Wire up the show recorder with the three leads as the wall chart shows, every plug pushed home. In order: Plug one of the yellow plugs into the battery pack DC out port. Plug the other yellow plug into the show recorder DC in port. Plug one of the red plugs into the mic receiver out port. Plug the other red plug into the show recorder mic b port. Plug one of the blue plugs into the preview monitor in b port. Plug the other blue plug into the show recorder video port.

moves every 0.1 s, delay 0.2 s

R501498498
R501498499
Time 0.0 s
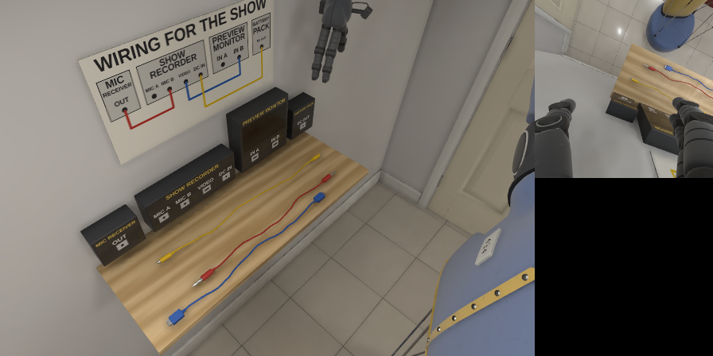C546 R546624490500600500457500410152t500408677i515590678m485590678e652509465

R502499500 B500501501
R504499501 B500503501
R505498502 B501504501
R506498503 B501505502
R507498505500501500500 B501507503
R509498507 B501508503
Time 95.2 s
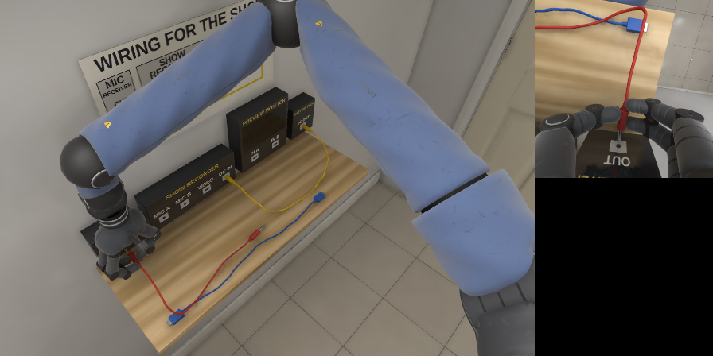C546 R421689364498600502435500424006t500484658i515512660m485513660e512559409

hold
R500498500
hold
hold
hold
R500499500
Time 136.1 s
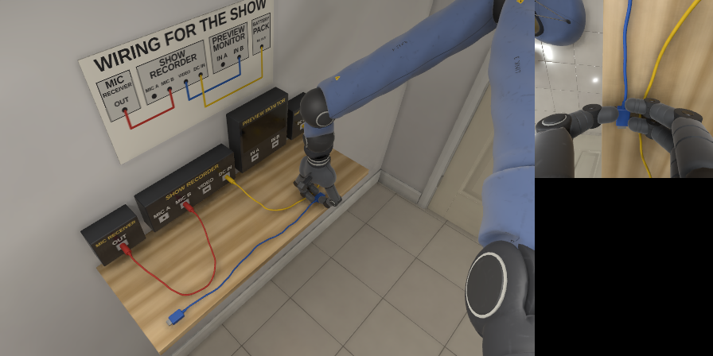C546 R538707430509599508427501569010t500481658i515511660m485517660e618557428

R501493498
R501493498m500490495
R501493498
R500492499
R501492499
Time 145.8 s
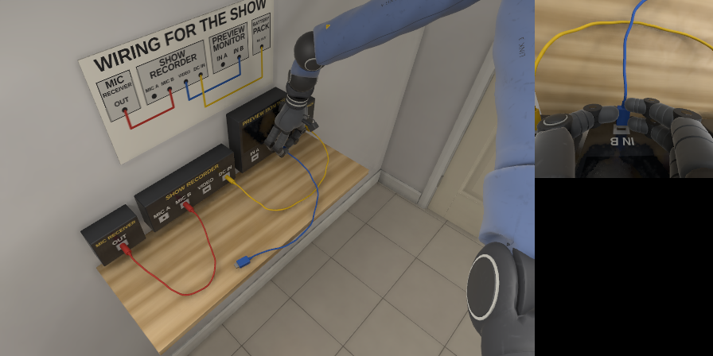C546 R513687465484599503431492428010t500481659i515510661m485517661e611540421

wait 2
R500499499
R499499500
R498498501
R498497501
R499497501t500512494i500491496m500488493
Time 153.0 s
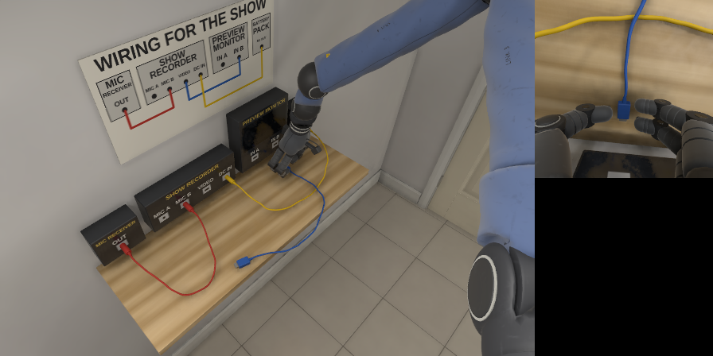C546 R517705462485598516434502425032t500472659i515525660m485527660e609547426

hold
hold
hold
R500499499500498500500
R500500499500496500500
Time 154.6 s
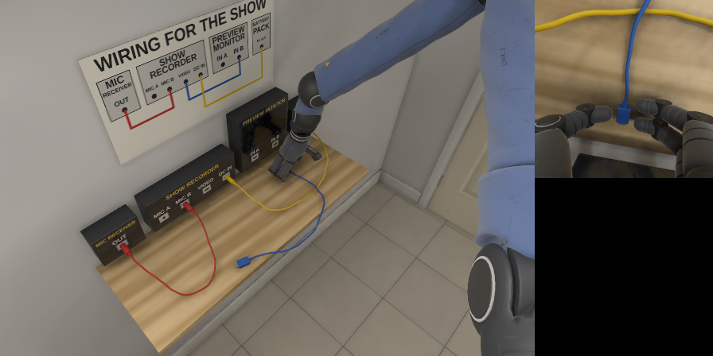C546 R517707462484597521437506422027t500475658i515524660m485524660e608548426

Ri500495500m500495500
Rt500502500i500495500m500495500
Rt500503500i500495500m500495500
Rt500504500i500495500m500495500
Rt500499500i500495500m500499500
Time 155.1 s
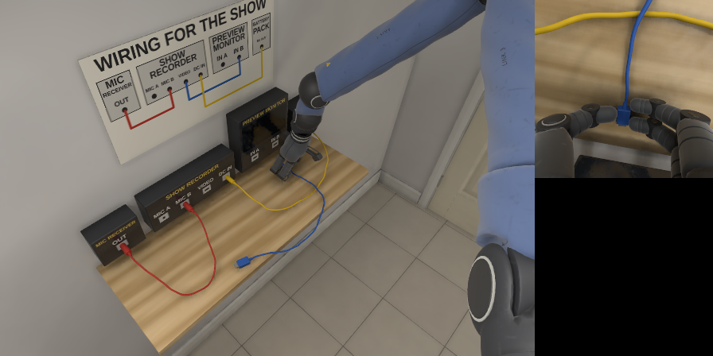C546 R517707462484597521437506422015t500479658i515517660m485517660e608548426

Ri500495500m500500499
Ri500495500
Ri500495500
Ri500495500
Rt500503499i500499499m500498499
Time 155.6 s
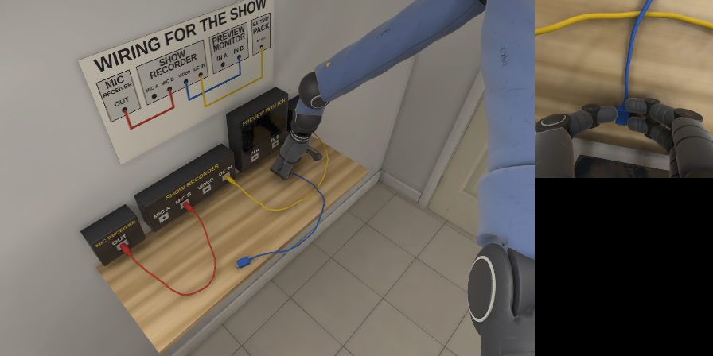C546 R517707462484597521437506422012t500479659i515510660m485516660e608548426

Rt500506498i500498498m500496499
Rt500507497i500497497
Rt500505499i500497498
Rt500505498m500496498
Rt500506498i500496498m500495498
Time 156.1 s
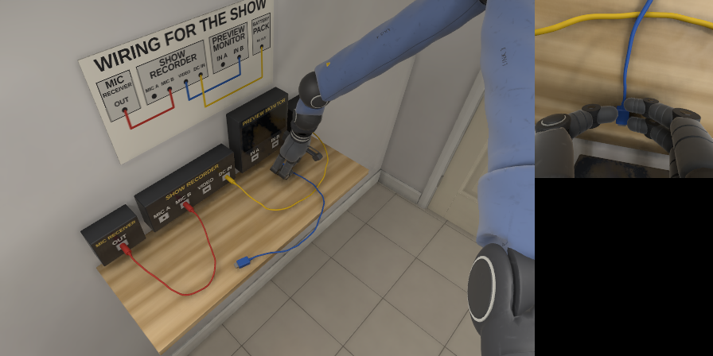C546 R517707462484597521437506422010t500480659i515510661m485516661e608548426

Ri500495497
Rt500507497m500494497
R500498499i500494497
R500497499t500508497m500493497
R500495499t500509496i500493496
R501493499
R501492499
R501492499
R501491499
R500490499
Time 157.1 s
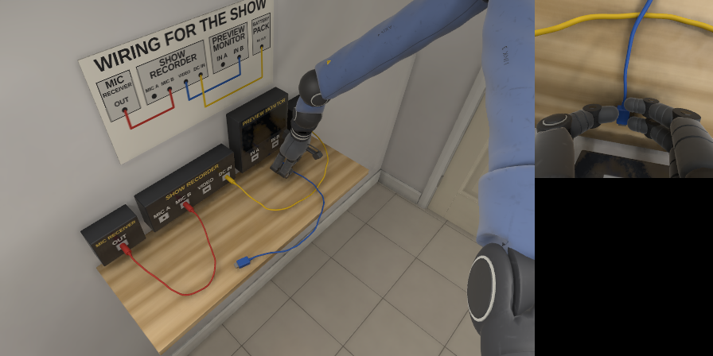C546 R517705462484597521437506422010t500481659i515510661m485516661e609546425

R500490499
hold
hold
hold
hold
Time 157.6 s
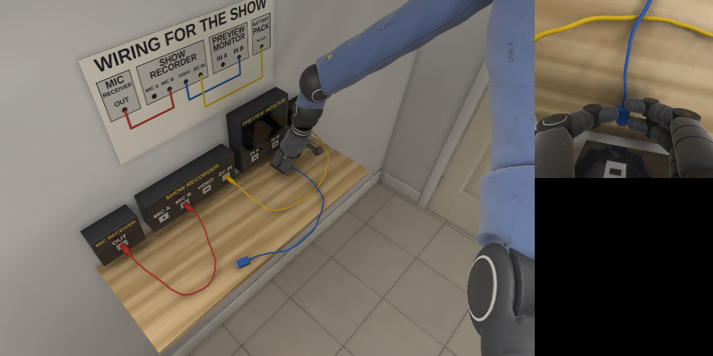C546 R517702462484597521437506422010t500481659i515510661m485516661e609544424

R500494499500501500500
R500488498500503500500
R500483498500505499500
R500481499500505499500
R499478501501505499500
R498477502501505499500e496490496
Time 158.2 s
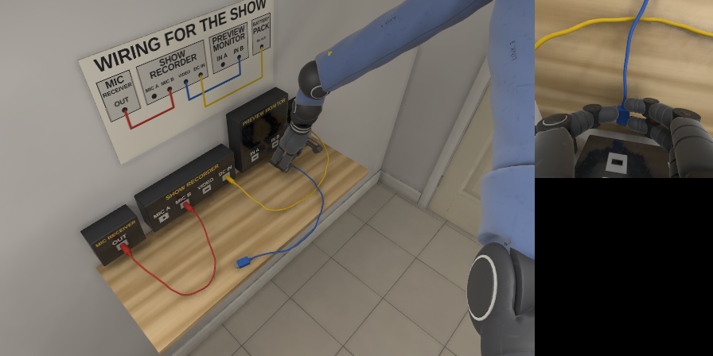C546 R517697462486597521434507426010t500481659i515510661m485516661e609541422

R497481502500504500500e495493497
R497486503500503500500
R497490503
R497493502
R498496500
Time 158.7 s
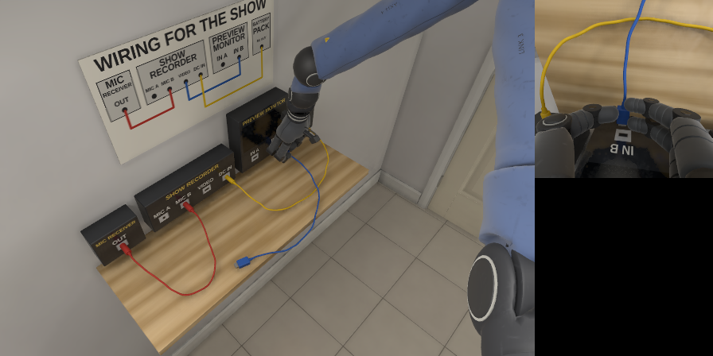C546 R515689464488597523428508431010t500481659i515510661m485516661e608536420

hold
hold
R499497498
R498496498
R497496498
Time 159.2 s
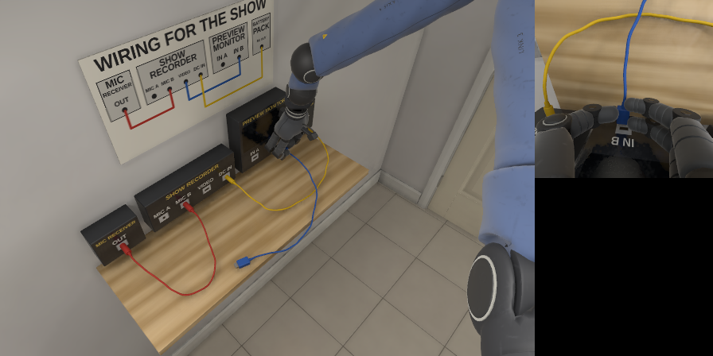C546 R514688464488597523428508431010t500481659i515510661m485516661e608536420

R498496498
R499497499
hold
R500499499
hold
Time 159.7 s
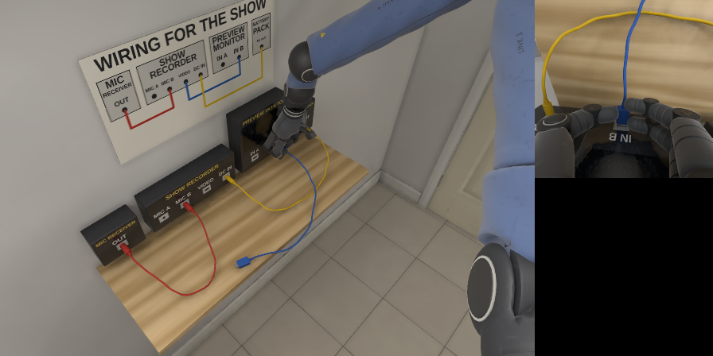C546 R513687464488597523428508431010t500481659i515510661m485516661e607536420

hold
hold
R501498499
R502499500
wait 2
R500498499
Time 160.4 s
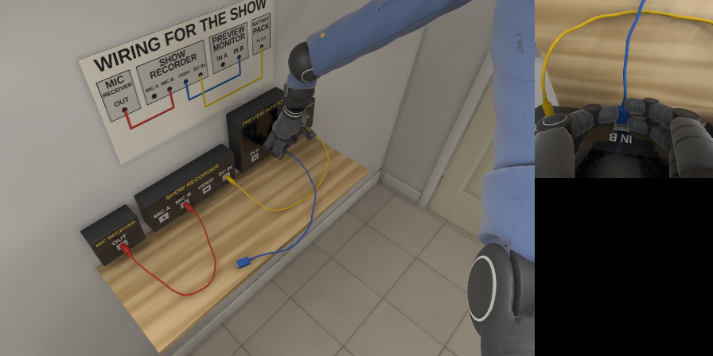C546 R513687465488597523428508431010t500481659i515510661m485516661e607536420

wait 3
R500498500
R499498500
R498498500
R498498501
R498498501
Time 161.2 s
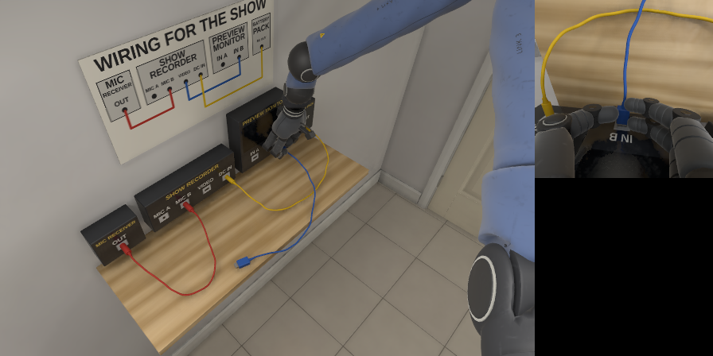C546 R513687465488597523428508431010t500481659i515510661m485516661e607537421

R498498501
R498498502
R498498502
R498498502
R498498501
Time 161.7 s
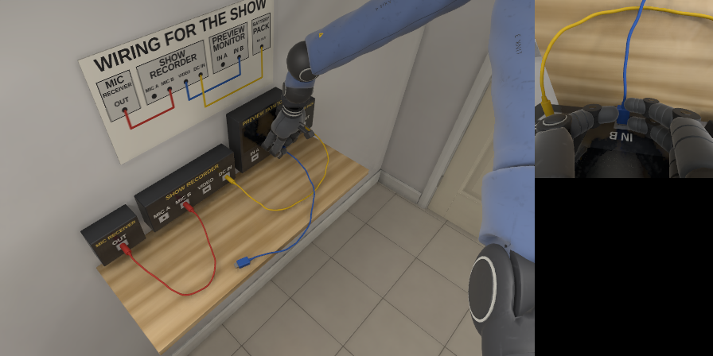C546 R512687466488597523428508431010t500481659i515510661m485516661e606537421

R498498501
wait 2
R498498501
hold
R498498502
R497498502
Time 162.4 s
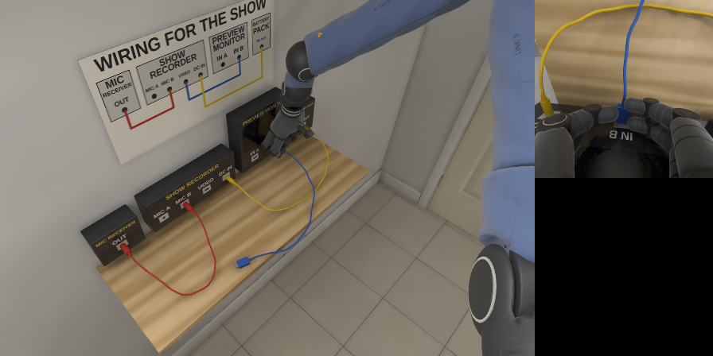C546 R512687466488597523428508431010t500481659i515510661m485516661e606537421

hold
R497498502
R497498502
hold
R498498501
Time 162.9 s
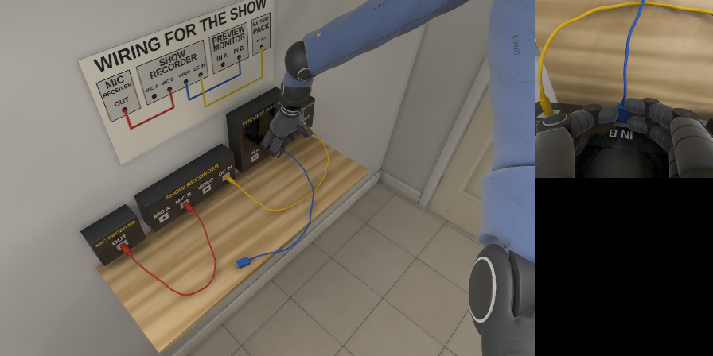C546 R511687467488597523428508431010t500481659i515510661m485516661e605538421

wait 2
R498498501
R498498502
R497498502
hold
R496498503
hold
R496498503
hold
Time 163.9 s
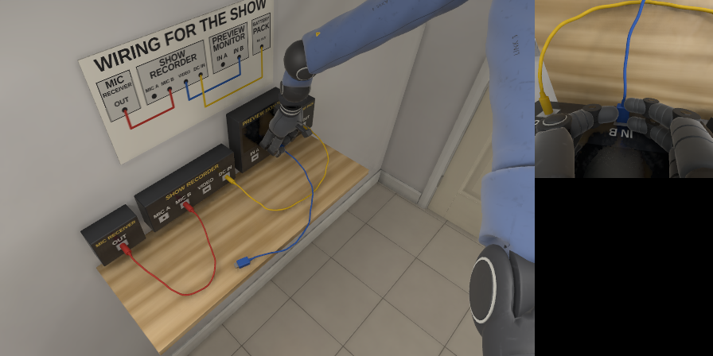C546 R511687467489597523428508431010t500480659i515510660m485516661e605538422

hold
R496499503
R496500503
hold
R496501504
R497500503
R498500502
R499500500
R500499499
R501499498
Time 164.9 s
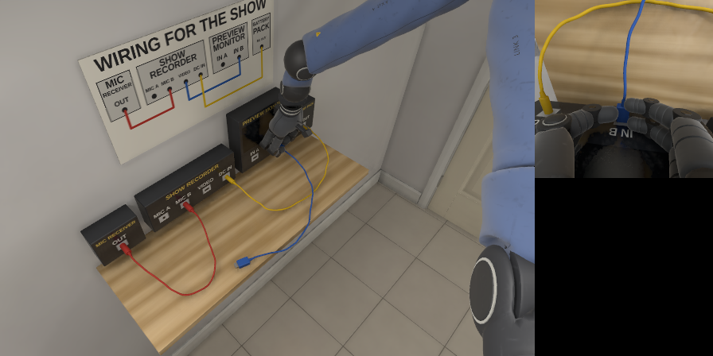C546 R511687467488597523428508431010t500480659i515509660m485516661e605538422

R502499497
hold
hold
hold
Rm500491496
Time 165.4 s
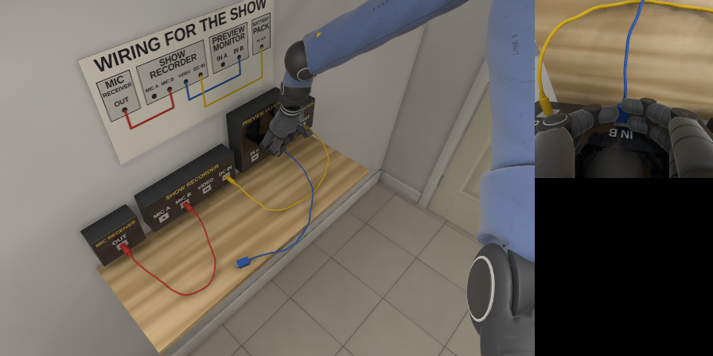C546 R511687467488597523428508431006t500481659i515504657m485516661e606538421

Rt500506496m500493497
Rt500502499m500498499
R501498498t500499500i500501500m500501500
Rt500497500i500503500m500502500
Rt500496500i500504500m500504500
Rt500492500i500515502m500508500
Rt500492500i500519502m500509499
Rt500495499i500517502m500506499
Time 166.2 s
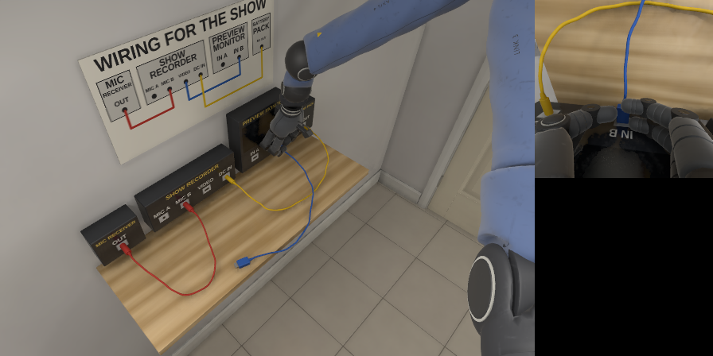C546 R511687467488597523428508431015t500477659i515508657m485520661e606538421

hold
Rt500500499i500505501
hold
hold
hold
R501495498
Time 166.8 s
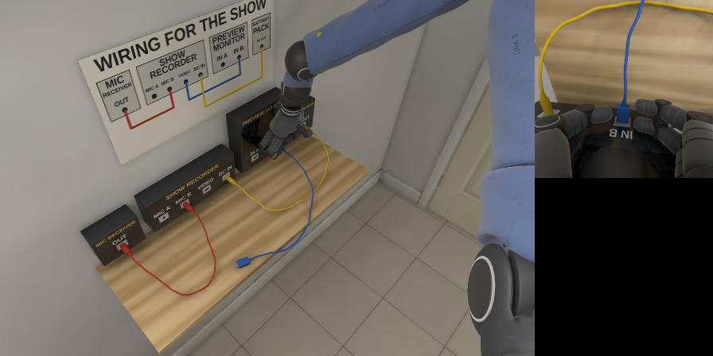C546 R511687467488597523428508431032t500472658i515526660m485526660e606538421

R502492497
R502490497
R502490497
R502489497
R503489497
R503490496e500496497
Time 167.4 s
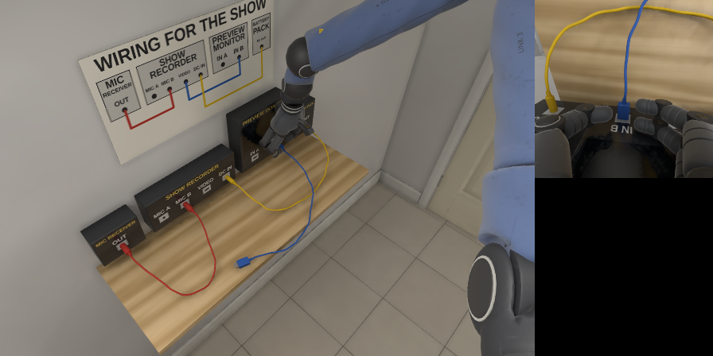C546 R512684466488597523428508431032t500472658i515526660m485526660e607535419

R504492495
R504494495
R504495494500499500500
R504497490500498500500
R504497487500497500500
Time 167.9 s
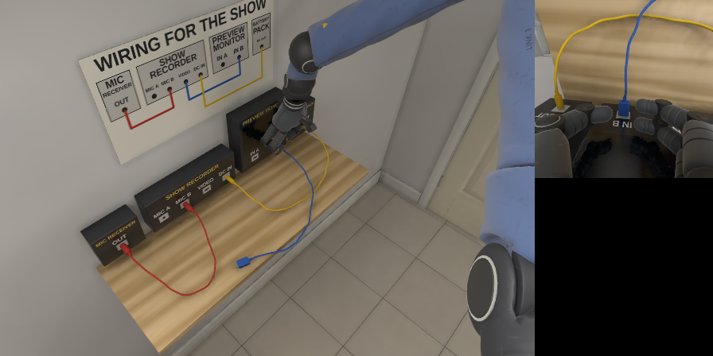C546 R513680464488597523429508430032t500472658i515526660m485526660e609532417

R502497483500494500500
R501498478500492500500
R499499474500490500500
R497498471500488500500
R496498468500486500500e501496498
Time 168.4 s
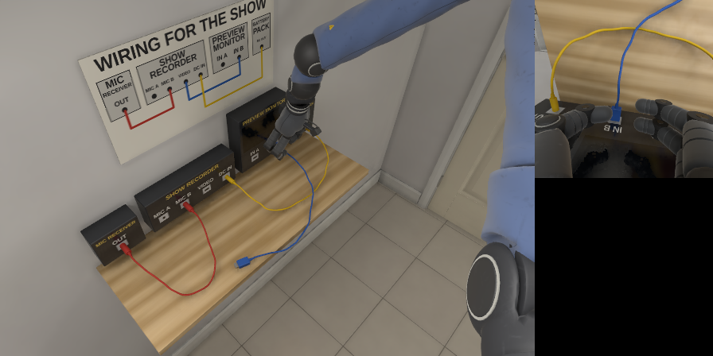C546 R514680456486597522436508424032t500472658i515526660m485526660e611530415

R495498466500485500500
R494498466499485500500
R493498465499485500500
R492499465499484500500
R489500462499484500500e496502502
